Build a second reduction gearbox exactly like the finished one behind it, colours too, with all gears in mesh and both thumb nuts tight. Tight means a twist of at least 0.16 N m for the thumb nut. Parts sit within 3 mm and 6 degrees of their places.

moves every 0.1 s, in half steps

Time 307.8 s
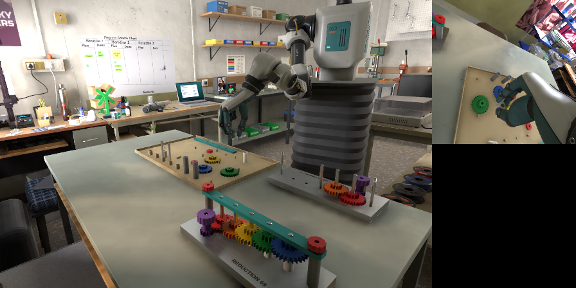C518 R513558447500600500403500477008t515534624i524556626m506557625r490542556l478542551e582531516

hold
hold
B500500504
B500500515
B500500531
B500500546
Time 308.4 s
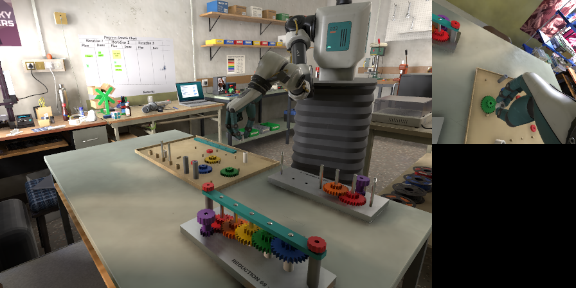C518 R520558440500600500404500471008t515534624i524556626m506557625r490543556l478542551e583531514

B500500559
B500500567
B500500571
B500500569
B500500564
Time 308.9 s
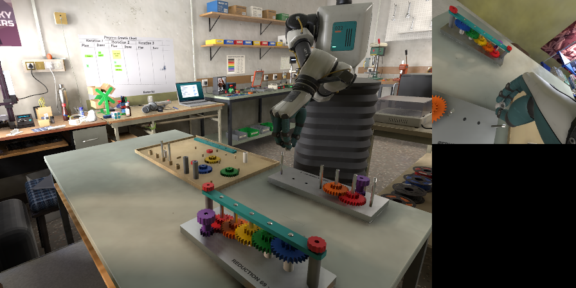C518 R551558415500600500414500448007t515534624i524556626m506557625r490543556l478542551e594531503

B500500554
B500500542
Ri498496498r500501499 B500500526
hold
hold
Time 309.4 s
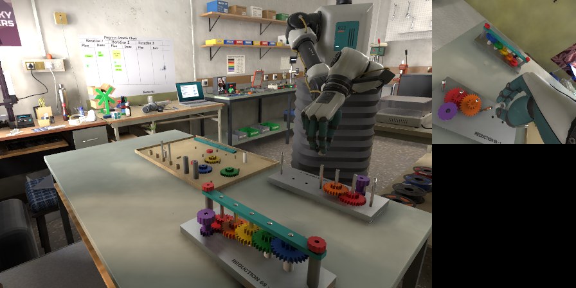C518 R566558407500600500420500439008t515534624i523556625m506557625r490543556l478542551e601531498

hold
hold
hold
R503498501
R503500501
R504504498
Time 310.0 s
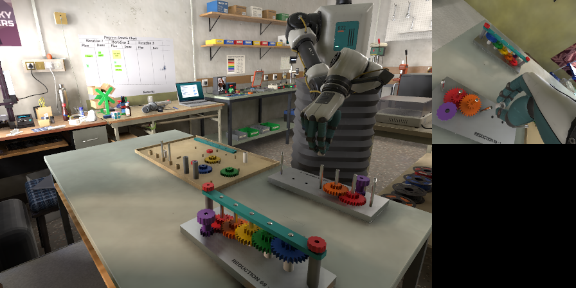C518 R566559407500600500420500440008t515534624i523556625m506557625r490543556l478542551e601531498

R506508498501500502500
R507510497
R507512497503500501500
R508514499
R506512500
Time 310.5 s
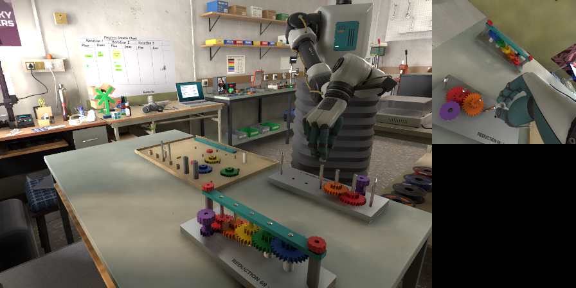C518 R567562406500600502420501440008t515534624i523556625m506557625r490543556l478542551e601530497

R504508500
R502502499
hold
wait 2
Ri500497499
hold
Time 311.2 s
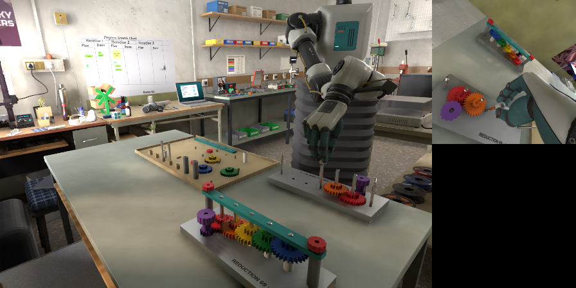C518 R567564405500600501420501440008t515534624i523556625m506557625r490543556l478542551e601530497

R501498502
R501500502
R503502501
R503502501
hold
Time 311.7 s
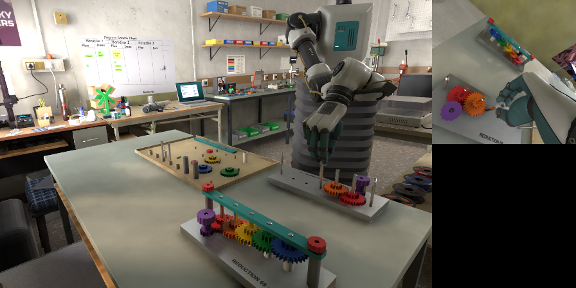C518 R567565405500600501420501440007t515534624i524556625m506557625r490543556l478542551e601530498

R501500502
R501504502
R503506501
R503508503
R501508502
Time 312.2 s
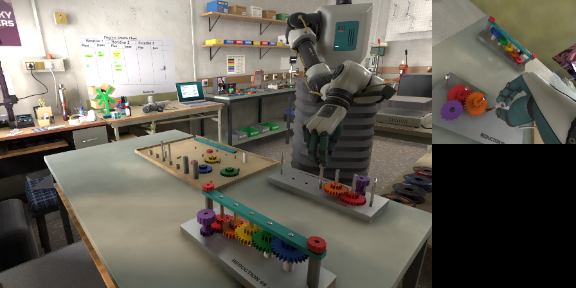C518 R567567405500600502420501440007t515534624i524556625m506557625r490543556l478542551e601531498

R501508502
R501508502
R502510504
R503510503
R503510501
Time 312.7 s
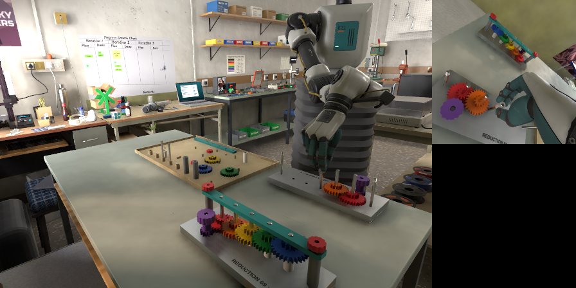C518 R567570406500600501420501440007t515534624i524556625m506557625r490543556l478542551e600531498

R503510501
R501508502
R501508502
R502508499
R503508501
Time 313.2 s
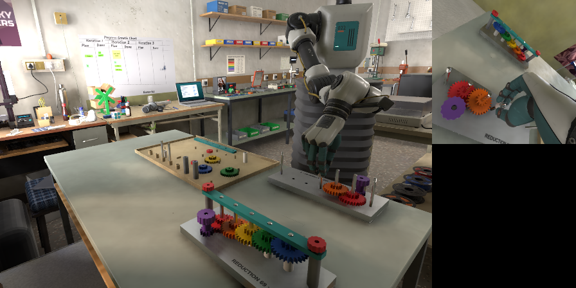C518 R567573405500600502420501440007t515534624i524556625m506557625r490543556l478542551e600532499

R503506501
R503508503
R503508503
R503508503
R503506501
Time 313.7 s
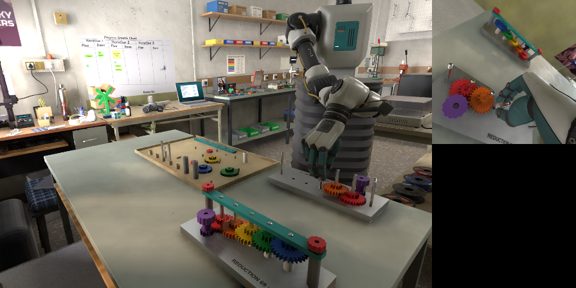C518 R567576406500600502420501440007t515534624i524556625m506557625r490543556l478542551e600532499

R503508501
R503506501
R501506502
R500506500
R500508500
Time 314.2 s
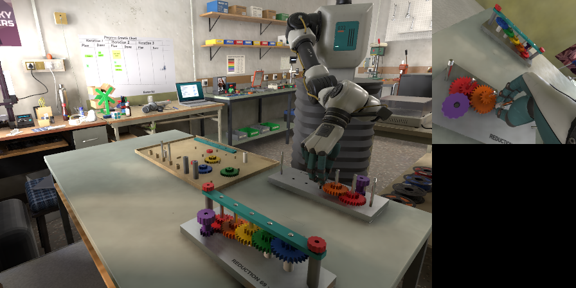C518 R567579405500600502420501440007t515534624i524556625m506557625r490543556l478542551e599532499

R503504501
R503502501
R503500503
R501500502
hold
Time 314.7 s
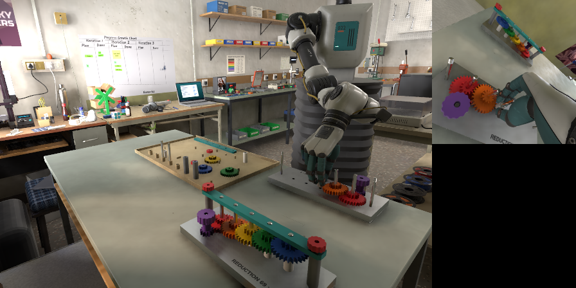C518 R566580405499600501420500440007t515534624i524555625m506557625r490543556l478542551e599532499

R503500501
hold
R503496501
hold
hold
Rt499508497i499498499m500495497
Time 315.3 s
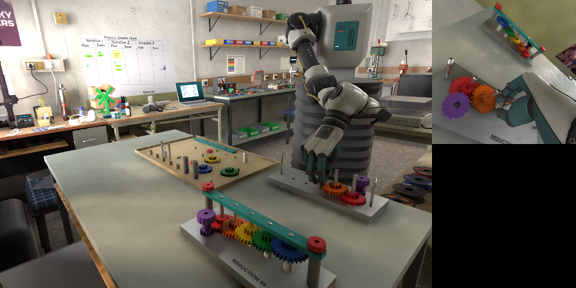C518 R566580405500600501420501440007t515534624i524555625m506557625r490543556l478542551e599532499

hold
hold
Rt500507498m500495498
R503498503t500503500i500499500m500498500
Rt500499500i500501500m500501500
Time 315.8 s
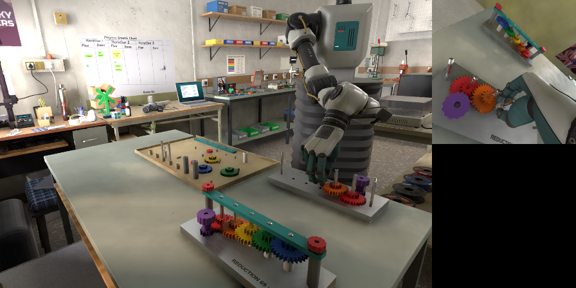C518 R566580405500600501420500440008t514533624i523556625m506557625r490543556l478542551e599532499

Rt500497500i500503500m500503500
Rt500495500i500505500m500505500
Rt501491500i501512500m500510500r500498503l500498503
Rt501494500i500514500r500499503l500499503
Rt501497500i500512500r500498507l501498506
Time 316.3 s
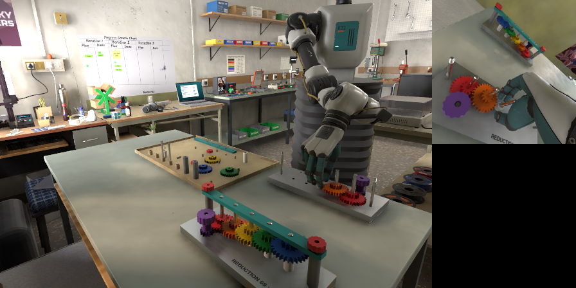C518 R567580405500600502420501440026t515525624i524567625m506567625r490542558l478541553e599532499

Ri500503500r500500504l500500504
Ri500498501m501500500r500499502l500500503
Rr500500502l500500502
R503490501
R503484501r500500502
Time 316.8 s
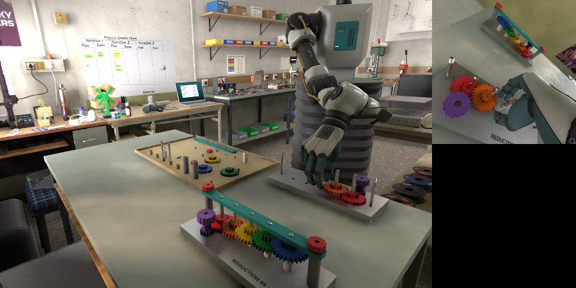C518 R567580405500600502420501440029t515525624i523569626m507568625r490541563l478540558e599532499

R504472500r500500502l500500501
R505462502
R503456503r500499502l501499501
R501454502
R501452502
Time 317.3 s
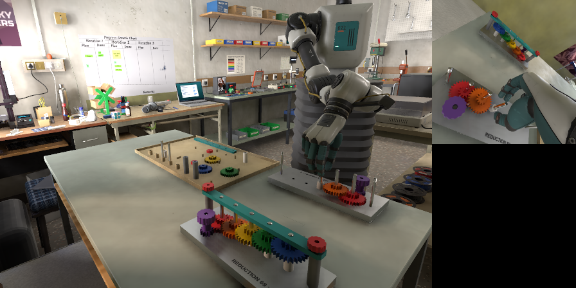C518 R567571406500600501420500440028t515525624i523568626m507568625r490540566l479539559e600532499

R503454501
R503464503
R503474501
R503484501
hold
